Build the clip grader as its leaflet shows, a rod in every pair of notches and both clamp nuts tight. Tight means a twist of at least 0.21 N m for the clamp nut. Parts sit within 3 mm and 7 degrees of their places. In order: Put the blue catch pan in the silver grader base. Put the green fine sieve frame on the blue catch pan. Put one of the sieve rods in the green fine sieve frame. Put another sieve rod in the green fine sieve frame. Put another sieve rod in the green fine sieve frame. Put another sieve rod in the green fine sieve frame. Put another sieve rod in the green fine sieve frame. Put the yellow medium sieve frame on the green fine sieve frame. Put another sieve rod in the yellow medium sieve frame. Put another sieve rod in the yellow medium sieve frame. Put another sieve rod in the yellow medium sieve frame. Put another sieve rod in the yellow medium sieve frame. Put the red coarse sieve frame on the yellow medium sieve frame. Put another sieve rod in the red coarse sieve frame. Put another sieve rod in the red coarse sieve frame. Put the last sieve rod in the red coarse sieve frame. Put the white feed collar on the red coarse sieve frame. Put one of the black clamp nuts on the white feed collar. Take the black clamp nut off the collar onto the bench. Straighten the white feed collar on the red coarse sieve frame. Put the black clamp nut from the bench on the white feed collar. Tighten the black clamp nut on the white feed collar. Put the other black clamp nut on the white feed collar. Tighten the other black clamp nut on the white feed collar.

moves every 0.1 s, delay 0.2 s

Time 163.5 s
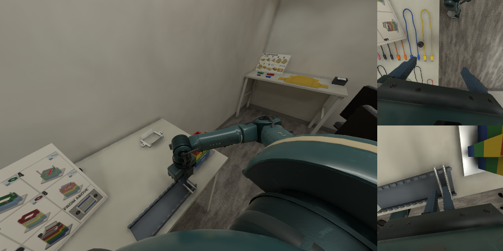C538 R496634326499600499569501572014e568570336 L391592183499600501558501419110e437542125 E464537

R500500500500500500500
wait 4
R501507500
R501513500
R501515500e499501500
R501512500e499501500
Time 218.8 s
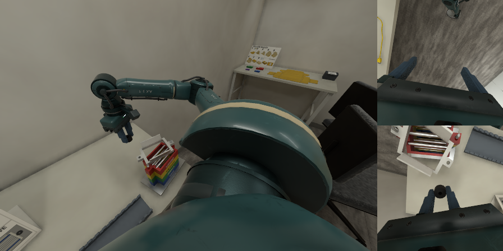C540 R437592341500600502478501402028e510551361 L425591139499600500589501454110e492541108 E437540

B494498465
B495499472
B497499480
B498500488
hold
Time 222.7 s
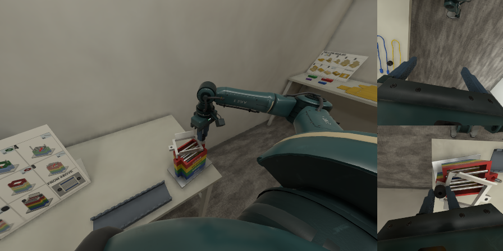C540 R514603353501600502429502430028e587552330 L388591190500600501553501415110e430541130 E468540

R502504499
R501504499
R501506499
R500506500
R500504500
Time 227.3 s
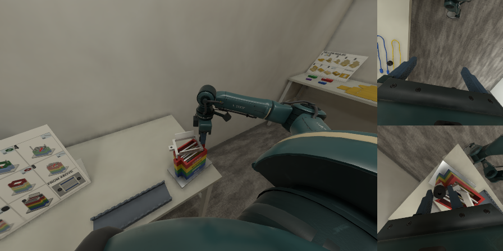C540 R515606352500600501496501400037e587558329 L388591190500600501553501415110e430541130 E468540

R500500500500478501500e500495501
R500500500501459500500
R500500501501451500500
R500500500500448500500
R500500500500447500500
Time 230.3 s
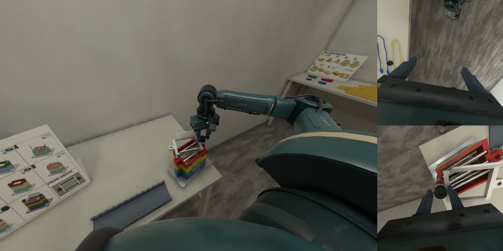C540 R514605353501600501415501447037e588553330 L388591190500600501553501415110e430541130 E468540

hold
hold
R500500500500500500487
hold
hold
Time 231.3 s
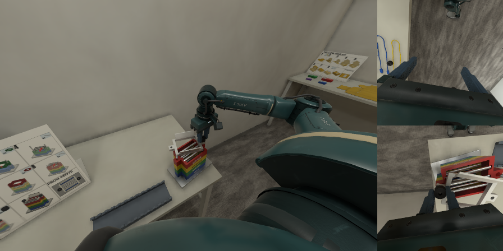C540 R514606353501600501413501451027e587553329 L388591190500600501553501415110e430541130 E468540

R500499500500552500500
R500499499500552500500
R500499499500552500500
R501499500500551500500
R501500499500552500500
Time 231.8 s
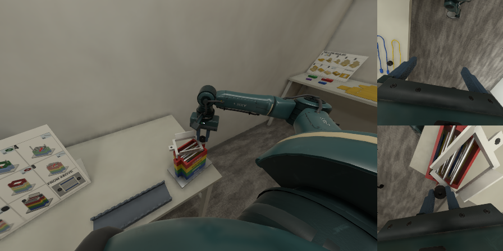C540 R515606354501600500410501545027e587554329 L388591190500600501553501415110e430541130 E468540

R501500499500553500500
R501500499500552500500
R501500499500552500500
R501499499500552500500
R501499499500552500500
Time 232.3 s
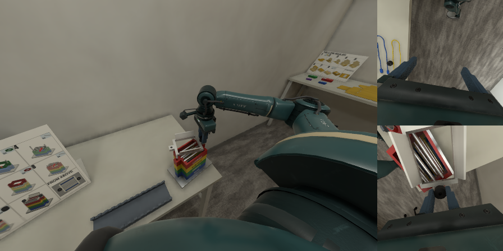C540 R517606354500600499488501599027e587555329 L388591190500600501553501415110e430541130 E468540

R501499499499552500500e501498500
R502500499499552500500
R502500499500552500500
R501500498500552500500
R501500498499552500500
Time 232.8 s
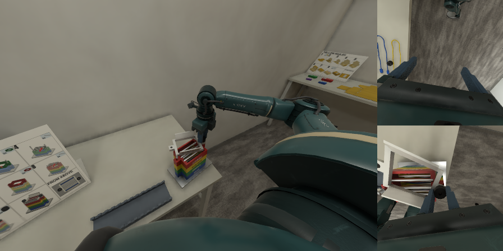C540 R518606353499600500582501558027e587555329 L388591190500600501553501415110e430541130 E468540

R501499498499552500500
R501499498499551500500
R500500498499553500500
R500500498500552500500
R500499498500552500500
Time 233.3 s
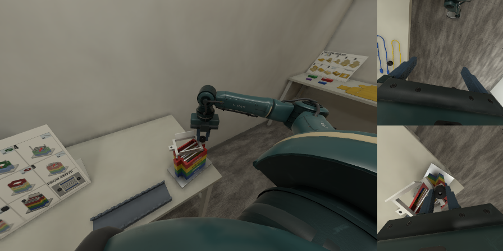C540 R517606352499600500596502473027e587557329 L388591190500600501553501415110e430541130 E468540

R500499498499551500500e501499500
R500500498499552501500
R500500499500552500500
R500500499500552500500
R500500499500541500500
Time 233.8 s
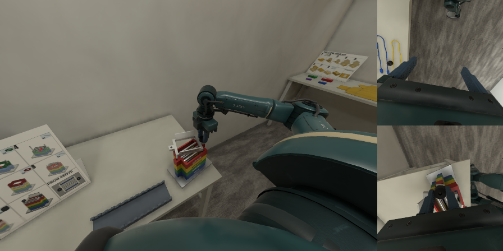C540 R515606352499600502532502405027e587557329 L388591190500600501553501415110e430541130 E468540

R500500499500520500500
hold
hold
R500499499500499500514
R500499499500499500510
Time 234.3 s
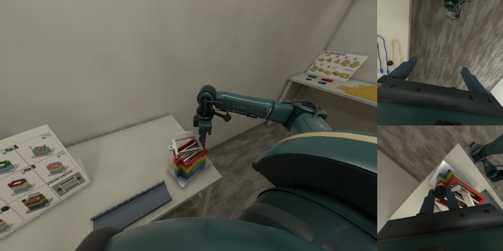C540 R515606352500600502494502400027e587558329 L388591190500600501553501415110e430541130 E468540

hold
R500500500500500500500
R500501501500497500500
R500500501500478500500
R500500500500458500500
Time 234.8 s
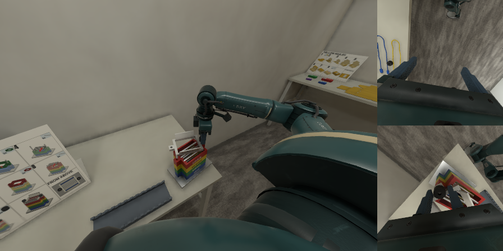C540 R515606352500600502497502400037e587558329 L388591190500600501553501415110e430541130 E468540

R500500500500449500500
R500500501500449500500
R500499501500448500500
R500500500500448500500
R500501500500447500500e500495501
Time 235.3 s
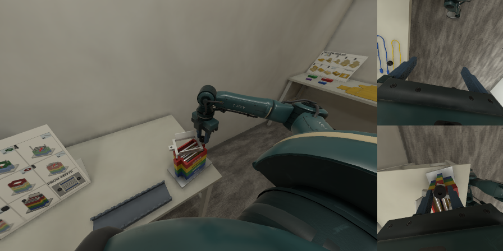C540 R517606352498600501582502442037e587557329 L388591190500600501553501415110e430541130 E468540

R500500500500448500500
R500499501500448500500
R500500500500448500500
R499500500500448500500
R499500500500448500500
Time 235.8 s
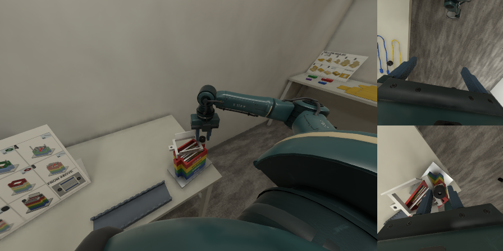C540 R518606353499600499593501536037e587556329 L388591190500600501553501415110e430541130 E468540

R500500500500448500500
R500500500500448500500
R500500500500448500500
R499500500500448500500
R499500500500448500500
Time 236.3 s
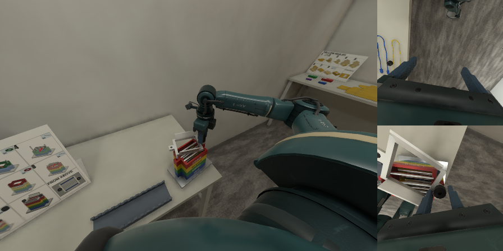C540 R517606354500600499532501595037e587555329 L388591190500600501553501415110e430541130 E468540

R500500500500448500500
R501500500500448500500
R501500500500448500500e502495500
R500500500500448500500
R500500500500449500500
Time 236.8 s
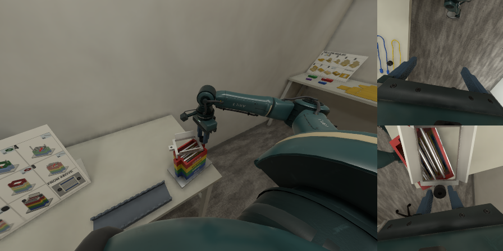C540 R516606355501600500431501573037e587554330 L388591190500600501553501415110e430541130 E468540

R500500500500447500500
R500500500500448500500
R500500500500449500500
R500500500500449500500
R501500500500448500500
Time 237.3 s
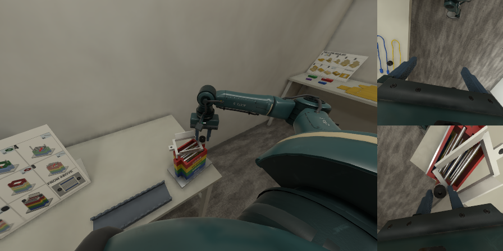C540 R514606354501600501401501484037e587553330 L388591190500600501553501415110e430541130 E468540

R501500500500451500500
R500500500500470500500
R500500500500489500500
hold
hold
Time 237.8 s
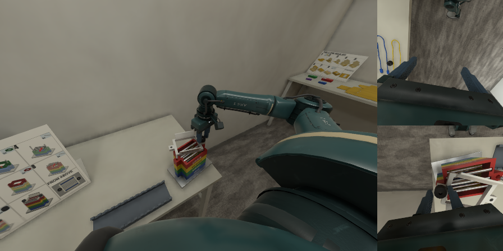C540 R514606353500600501426501433037e588553330 L388591190500600501553501415110e430541130 E468540

R500500500500500500487
hold
hold
hold
R500500500500504499500
R500500500500522499496
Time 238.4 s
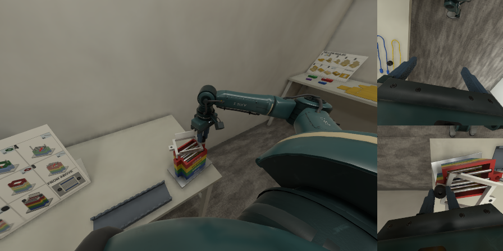C540 R514606353500600501426501433027e588553330 L388591190500600501553501415110e430541130 E468540

R500500500500541500500
R500500500500550500500e501498500
R500500501500552500500
R500500501500553500500
R500500500500552500500
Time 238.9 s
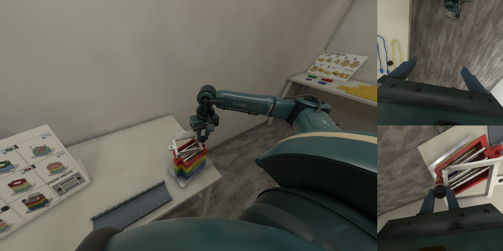C540 R514606354501600500400501497027e587553330 L388591190500600501553501415110e430541130 E468540

R500500500500552500500
R500500500500552500500
R500500500500552500500
R500500500500552500500
R500500500500552500500
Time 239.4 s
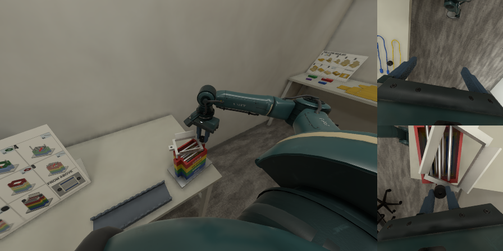C540 R516606355501600499435501576027e587554330 L388591190500600501553501415110e430541130 E468540

R500500500500552500500
R500500500500552500500e501498500
R500500500500552500500
R500500500500552500500
R500500500500553500500
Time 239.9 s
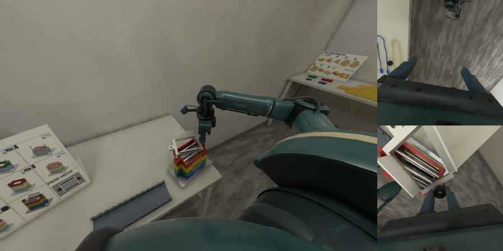C540 R517606354500600499526501596027e587555330 L388591190500600501553501415110e430541130 E468540

R500500500500552500500
R500500500500552500500
R500500500500552500500
R500500500500552500500
R500500500500552500500
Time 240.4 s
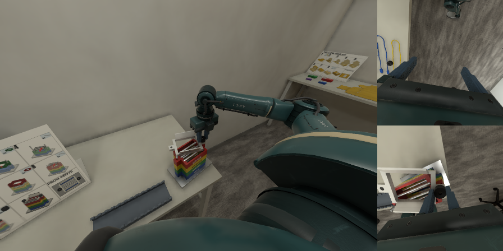C540 R517606353499600499595501531027e587556329 L388591190500600501553501415110e430541130 E468540

R499500500500553500500
R499500500500553500500
R499500500500552500500e501499500
R500500500500551500500
R500500500500552500500
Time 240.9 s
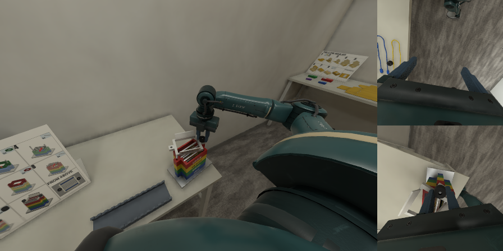C540 R516606352499600501578501438027e587557329 L388591190499600501553501415110e430541130 E468540

R500500500500552500500
R500499500500549500500
R500499500500530500500
R500499500500510500500
hold
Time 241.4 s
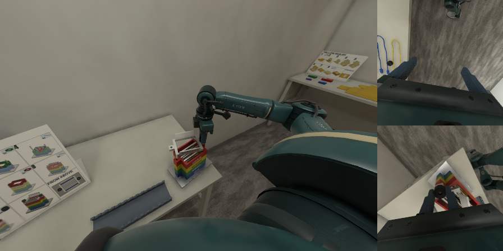C540 R515606352500600501498501400027e587558329 L388591190500600501553501415110e430541130 E468540

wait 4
R501498500
hold
hold
R501498500500500500515
R501498500500500500510
hold
hold
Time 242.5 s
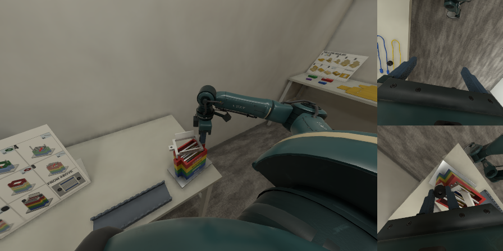C540 R515606352500600501495501400035e587558329 L388591190500600501553501415110e430541130 E468540

R500501500500489500500
R500501500500468500500
R500501500500453500500
R499500500500449500500
R499500500500448500500
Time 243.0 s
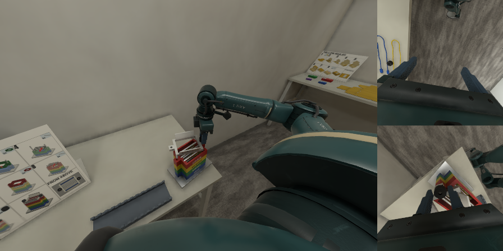C540 R515606352499600501526501403037e587557329 L388591190500600501553501415110e430541130 E468540

R500500500500447500500
R500500501500447500500
R500500501500448500500e501494501
R500500500500448500500
R500500500500449500500
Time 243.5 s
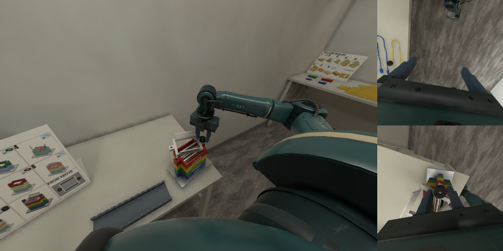C540 R517606352499600500595501468037e587556329 L388591190500600501553501415110e430541130 E468540

R500501500500448500500
R500501500500447500500
R500500500500447500500
R500499500500448500500
R500500499500449500500
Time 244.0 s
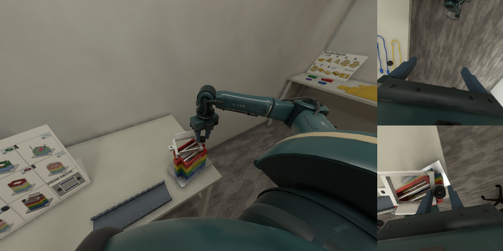C540 R518606353499600499579501561037e587555329 L388591190500600501553501415110e430541130 E468540

R500500499500448500500
R500500500500448500500
R500500500500448500500
R500500500500448500500
R500500500500448500500
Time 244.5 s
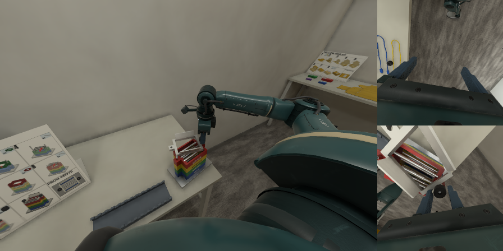C540 R517606355501600499484501599037e587555329 L388591190500600501553501415110e430541130 E468540

R500500500500448500500
R500500500500448500500e500495501
R500500500500447500500
R500499500500448500500
R500500500500448500500
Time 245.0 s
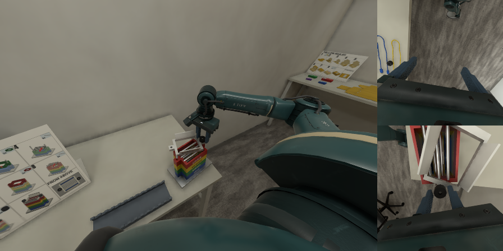C540 R515606355501600500413501550037e587553330 L388591190499600501553501415110e430541130 E468540

R500500500500448500500
R500500500500449499500
R500500500500449499500
R500500500500460500500
R500500500500480500500
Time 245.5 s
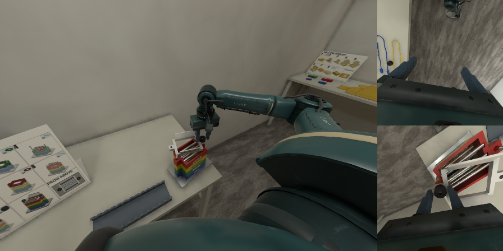C540 R514606354501600501410502456037e587553330 L388591190500600501553501415110e430541130 E468540

hold
hold
hold
hold
R500501500
hold
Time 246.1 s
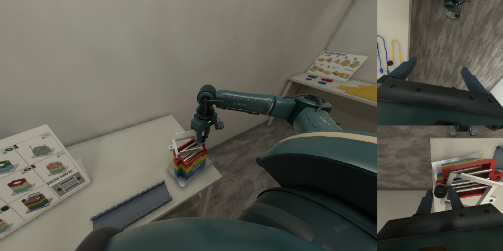C540 R514606353501600501426502433037e587553330 L388591190500600501553501415110e430541130 E468540

hold
hold
R500500500500500500487
hold
hold
hold
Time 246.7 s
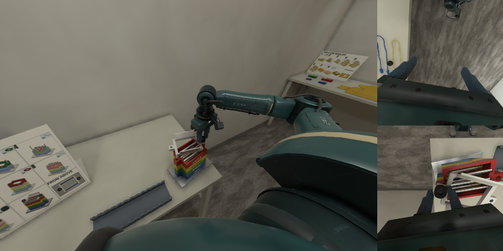C540 R514606353501600501426502433028e587553330 L388591190500600501553501415110e430541130 E468540

R500500500500512500500
R500500500500533500496
R500500500500547500500
R500500501500551500500
R500500501500552500500e501498500
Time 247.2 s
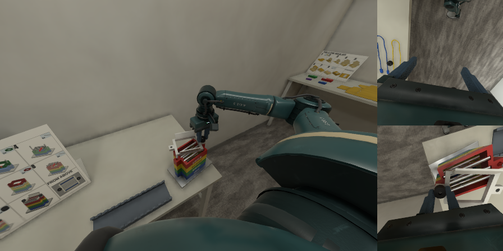C540 R514606354501600501402502479027e587553330 L388591190500600501553501415110e430541130 E468540

R500500500500552500500
R500500500500552500500
R500500500500552500500
R500500501500552500500
R500500501500553500500
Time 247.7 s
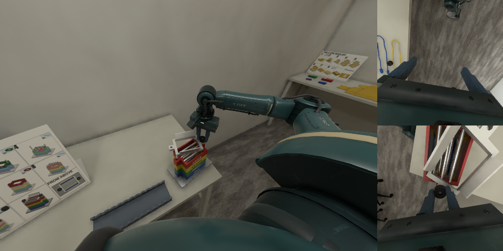C540 R515606355501600499421501561027e587554330 L388591190500600501553501415110e430541130 E468540

R500500501500552500500
R500500501500551500500
R500500501500551500500
R500500501500553500500
R500500501500552500500
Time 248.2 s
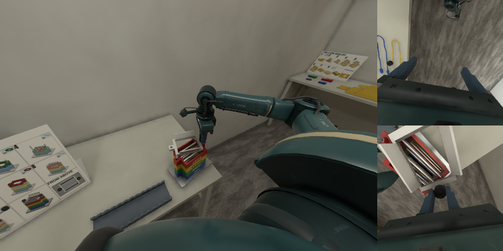C540 R517606355500600498507502600027e587555330 L388591190500600501553501415110e430541130 E468540

R500500501500552500500e501498500
R500500501500552500500
R500500501500552500500
R500500501500552500500
R500500501500552500500
